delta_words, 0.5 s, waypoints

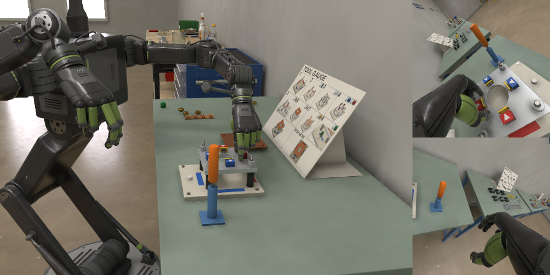R -206 268 664, 0 100 0, 80 0 -60, 56, tips 15 11 124, 24 82 125, 6 82 126, -10 40 66, -21 39 60. L 101 424 941, 0 100 0, -13 0 99, 22, tips 15 -21 124, 16 -73 126, 6 -43 72, -10 -41 64, -22 -39 57. Base. Camera 517, 1 37 93, 100 -2 0

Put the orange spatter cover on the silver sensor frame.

R right 33 down 20 away 56 tipaway 3 tipright 2 open 1t500500500i500500500m500500500r500500500l500500500 L right 4 up 54 away 21 ccw 5 tipleft 1 close 1t500499500i500499500m500500502r500501502l500500502 B500500500
